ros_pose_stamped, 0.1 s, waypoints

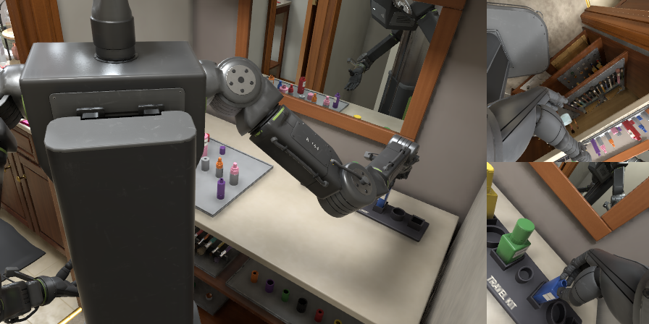R 165 -744 929, -1 -5 -100, 71 -71 3, 10, tips 13 26 104, 20 49 105, 5 48 105, -9 35 47, -18 35 42. L 146 114 815, 64 -73 22, -5 25 97, 81, tips 13 10 103, 18 -89 104, 3 -90 105, -11 -90 102, -24 -88 86. Base. Camera -620 -2 1621, 78 -28 -56, -28 -96 8
right_pose: {position: {x: 0.1653, y: -0.7437, z: 0.9286}, orientation: {x: 0.924, y: 0.382, z: -0.015, w: 0.022}}
right_gripper: {position: 0.0096}
right_thumb: {thumb_x: 0.0126, thumb_y: 0.0264, thumb_z: 0.1041}
right_index: {index_x: 0.0197, index_y: 0.0495, index_z: 0.1050}
right_middle: {middle_x: 0.0050, middle_y: 0.0477, middle_z: 0.1048}
right_ring: {ring_x: -0.0086, ring_y: 0.0349, ring_z: 0.0471}
right_little: {little_x: -0.0183, little_y: 0.0351, little_z: 0.0423}
left_pose: {position: {x: 0.1457, y: 0.1139, z: 0.8154}, orientation: {x: 0.569, y: 0.256, z: 0.230, w: 0.747}}
left_gripper: {position: 0.0806}
left_thumb: {thumb_x: 0.0127, thumb_y: 0.0103, thumb_z: 0.1033}
left_index: {index_x: 0.0177, index_y: -0.0890, index_z: 0.1043}
left_middle: {middle_x: 0.0033, middle_y: -0.0895, middle_z: 0.1053}
left_ring: {ring_x: -0.0105, ring_y: -0.0901, ring_z: 0.1021}
left_little: {little_x: -0.0236, little_y: -0.0879, little_z: 0.0857}
base: {forward: 0.0000, left: 0.0000, turn_left: 0.000}

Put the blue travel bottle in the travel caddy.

right_pose: {position: {x: 0.1891, y: -0.6986, z: 0.9686}, orientation: {x: 0.904, y: 0.428, z: -0.013, w: 0.022}}
right_gripper: {position: 0.0380}
right_thumb: {thumb_x: 0.0125, thumb_y: 0.0117, thumb_z: 0.1042}
right_index: {index_x: 0.0199, index_y: 0.0657, index_z: 0.1051}
right_middle: {middle_x: 0.0050, middle_y: 0.0656, middle_z: 0.1050}
right_ring: {ring_x: -0.0086, ring_y: 0.0344, ring_z: 0.0496}
right_little: {little_x: -0.0183, little_y: 0.0335, little_z: 0.0460}
left_pose: {position: {x: 0.1463, y: 0.1145, z: 0.8152}, orientation: {x: 0.568, y: 0.256, z: 0.229, w: 0.748}}
